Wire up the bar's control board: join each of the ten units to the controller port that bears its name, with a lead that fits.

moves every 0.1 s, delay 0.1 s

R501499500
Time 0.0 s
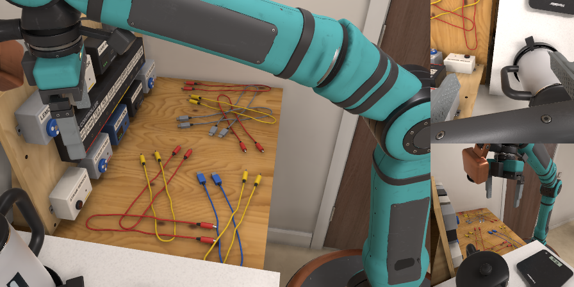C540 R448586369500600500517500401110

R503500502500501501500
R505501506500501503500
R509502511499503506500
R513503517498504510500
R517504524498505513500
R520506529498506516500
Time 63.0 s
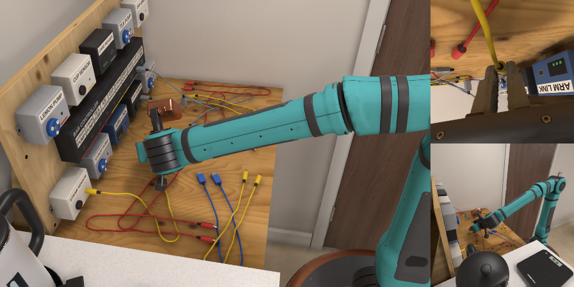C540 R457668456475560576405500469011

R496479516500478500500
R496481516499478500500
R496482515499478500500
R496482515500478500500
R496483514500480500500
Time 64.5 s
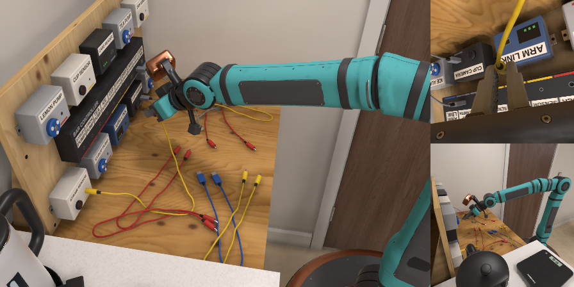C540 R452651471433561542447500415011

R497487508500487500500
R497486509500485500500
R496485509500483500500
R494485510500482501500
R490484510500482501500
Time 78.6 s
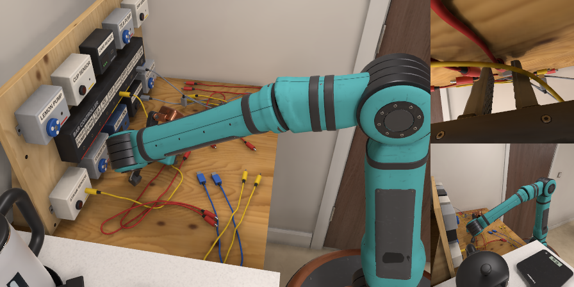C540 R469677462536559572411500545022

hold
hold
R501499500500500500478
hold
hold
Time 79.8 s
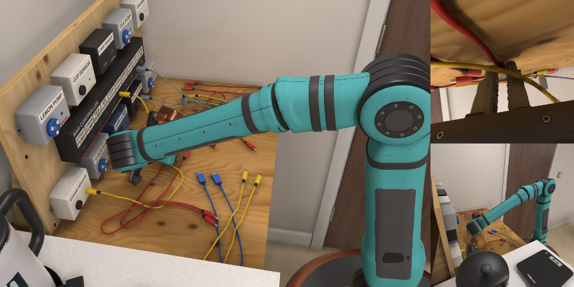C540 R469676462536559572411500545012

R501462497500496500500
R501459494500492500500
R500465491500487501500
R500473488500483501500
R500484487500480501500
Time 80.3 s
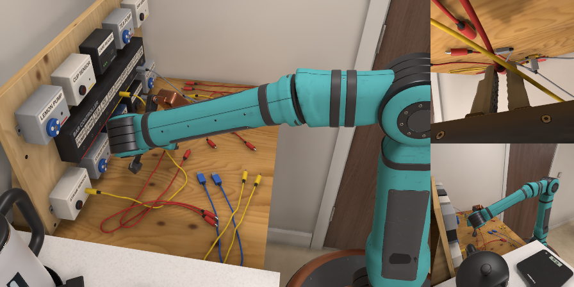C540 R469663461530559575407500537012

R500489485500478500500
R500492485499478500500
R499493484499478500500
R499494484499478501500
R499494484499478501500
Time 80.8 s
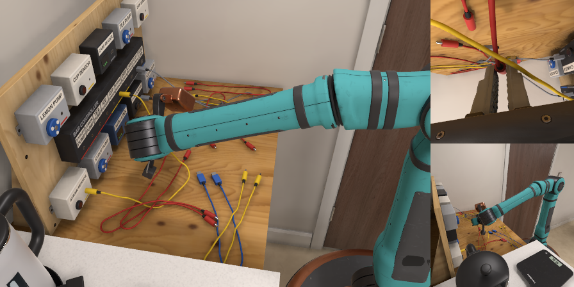C540 R469659456508560580400501510012

R499494484500478501500
R498495484499478500500
R497496485499478500500
R496497486499478500500
R495498489500477501500
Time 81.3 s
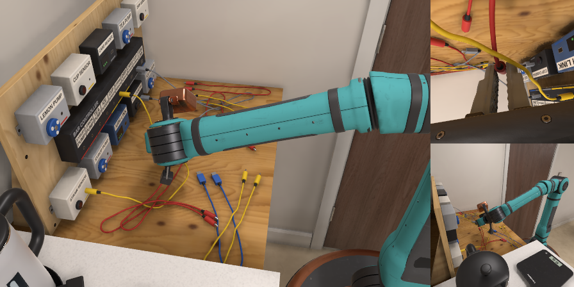C540 R467658450485561578402501481012

R493499490500477501500
R492500492500477501500
R490501492500478500500
R490501493500478500500
R490502493500478500500
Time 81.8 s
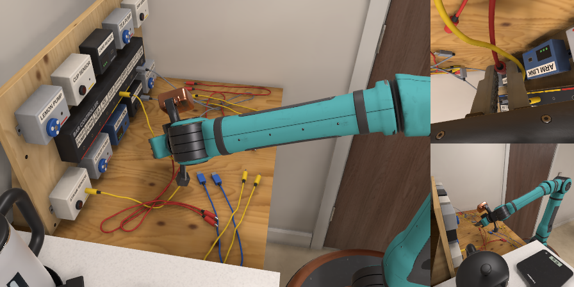C540 R464658447463561570412500453012

R490502493500478501500
R490502492499478501500
R490503492499478500500
R490502492499478500500
R490501492500478500500
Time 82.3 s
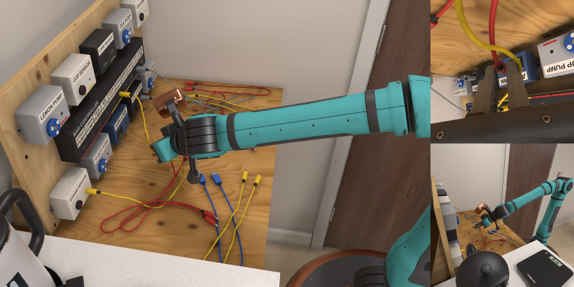C540 R460660444445561556429500430012

R491501493500479501500
R491501494500481501500
R491502496500483501500
R490503497500485501500
R490504499500487500500
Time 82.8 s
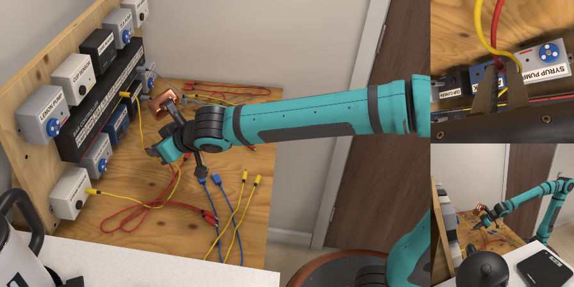C540 R456661442432561540449500414012

R489504500500488500500
R488505501500489500500
R486506502500489500500
R485506504500489501500
R483506504500489501500
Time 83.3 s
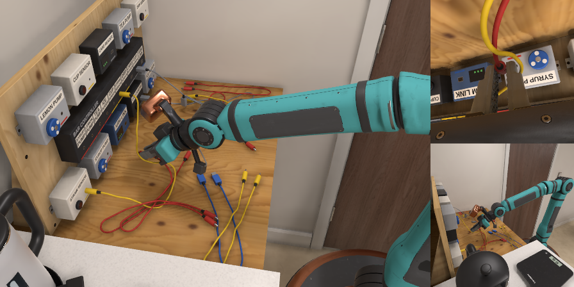C540 R451663442427562529463500407012

R482507505500489501500
R478508506500489500500
R475509507500489500500
R473507507500491500500
R473505506500493500500
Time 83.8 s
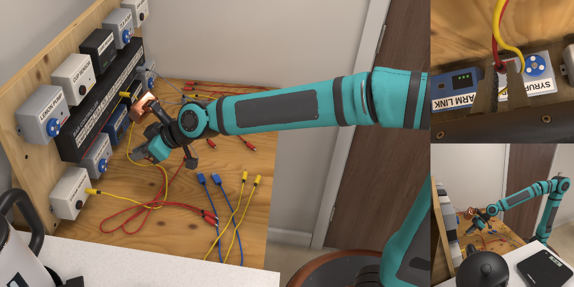C540 R443667445423562518476500403012

R477502504
R481500503
hold
R494498500
hold
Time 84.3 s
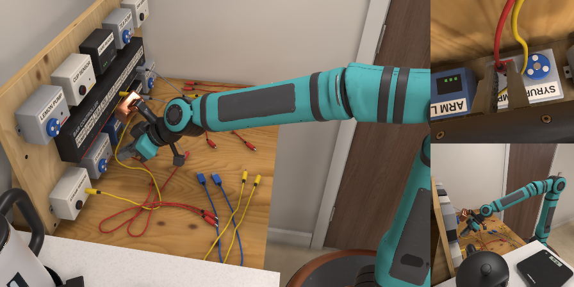C540 R435668447423562515481500402012

hold
hold
hold
hold
hold
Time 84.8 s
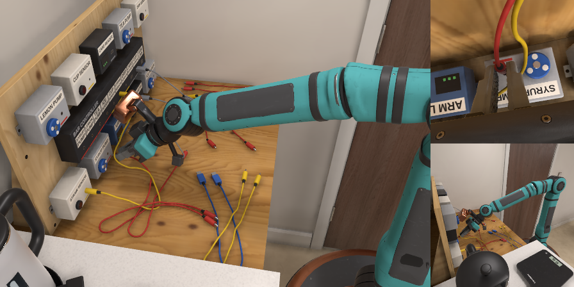C540 R434668446423562515481500402012

hold
hold
hold
hold
hold
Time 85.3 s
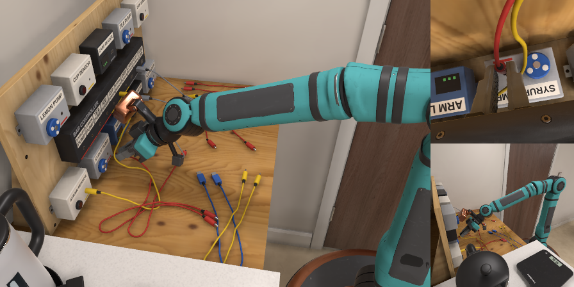C540 R434668446423562515481500402012

hold
R500499500
R500499500500500501500
R498498501
R497498501500500502500
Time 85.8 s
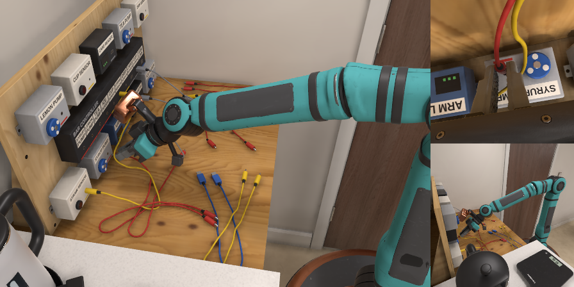C540 R434668447422561515481500402012

R496498501
R496498500
R497498500500501501500
hold
hold
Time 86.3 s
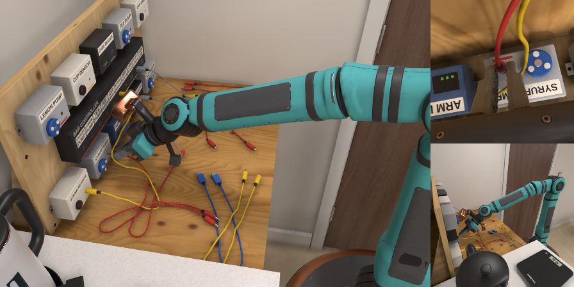C540 R432668447422560515481499402012

hold
hold
hold
hold
hold
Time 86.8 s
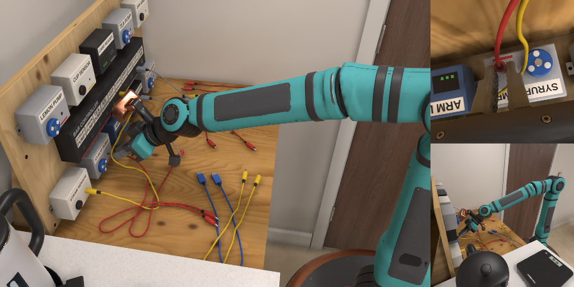C540 R432668447421560515480499402012

hold
hold
hold
hold
R500499500
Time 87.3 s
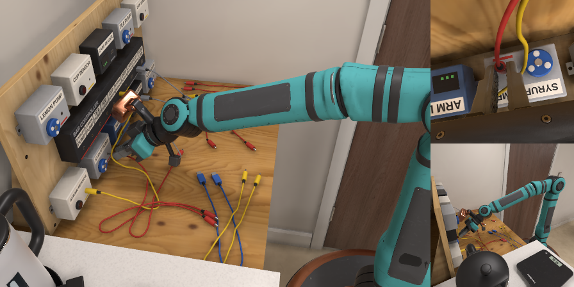C540 R432668447421560515480499402012

hold
R499499500
R498499499
R497498499
R496498500
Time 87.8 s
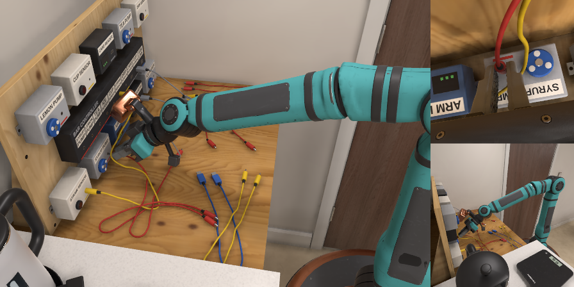C540 R432668447422560515480499402012

hold
R497499501
R497499501
hold
hold
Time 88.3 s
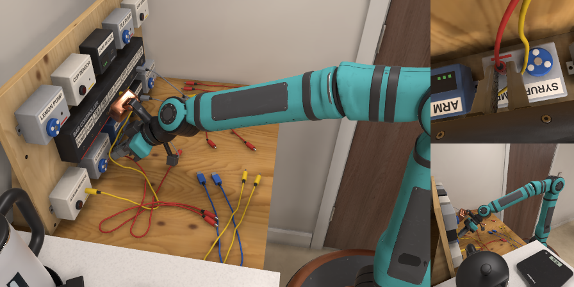C540 R431667447422560515481499402012

hold
hold
hold
hold
hold
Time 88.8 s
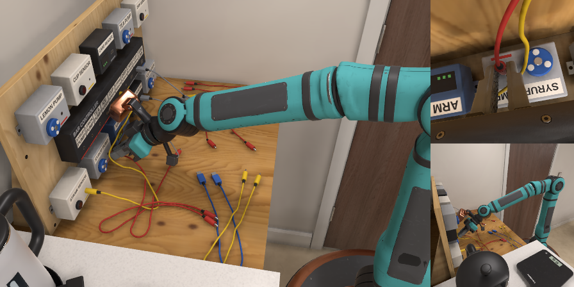C540 R431667447422560515481499402012

hold
hold
hold
R498499501
R497499501
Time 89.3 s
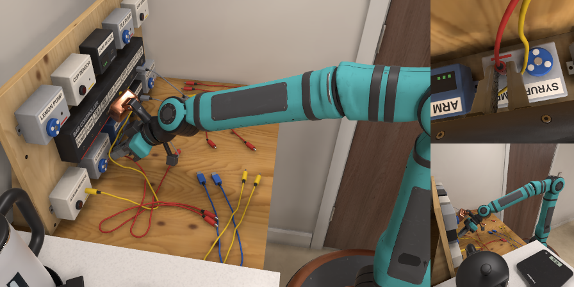C540 R431667447422560515481499402012

R496499501
R495499501
R494499501
R493499502
R494499502
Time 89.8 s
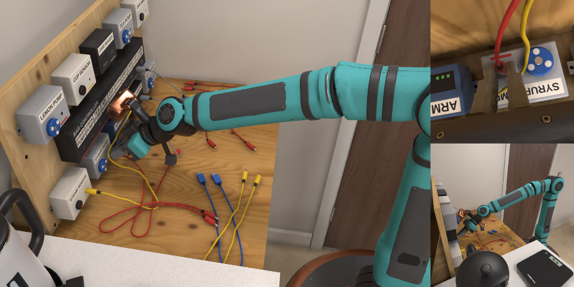C540 R430667447422560515480499402012

R494499502
hold
R494499502
R493499502501500502500
hold
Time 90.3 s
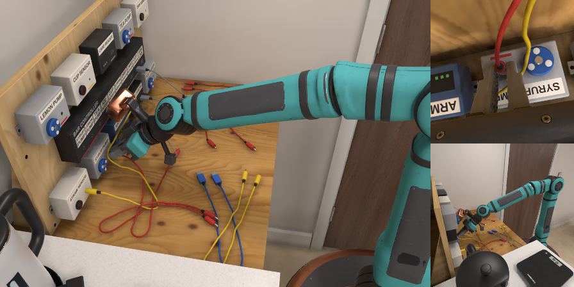C540 R429667447422561515481499402012

hold
hold
hold
hold
hold
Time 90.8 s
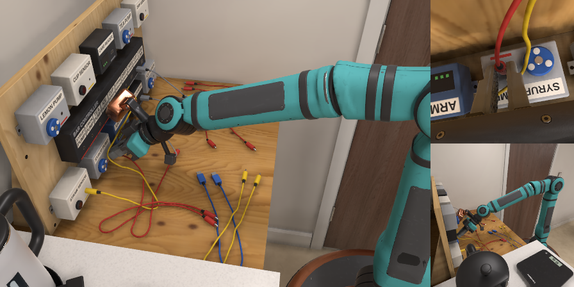C540 R429667447422561514481499402012

hold
hold
hold
hold
hold
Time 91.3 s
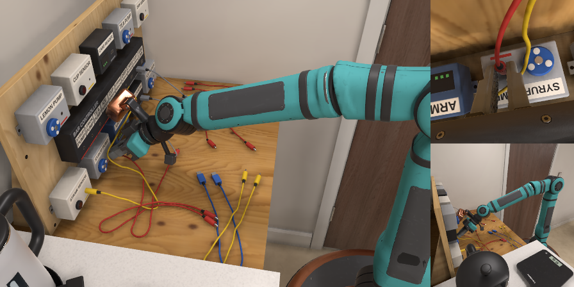C540 R429667447422561514481499402012

hold
hold
hold
hold
R494499502
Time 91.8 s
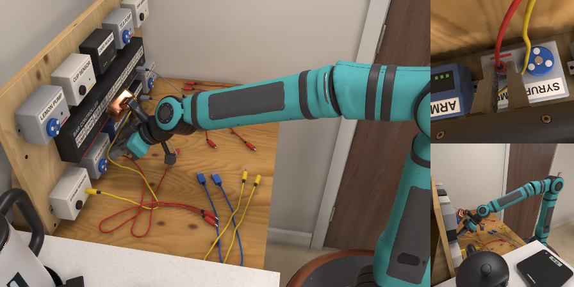C540 R429667447422561514481499402012

R495499501
R497499501
R498499501
R500500501
R501499500
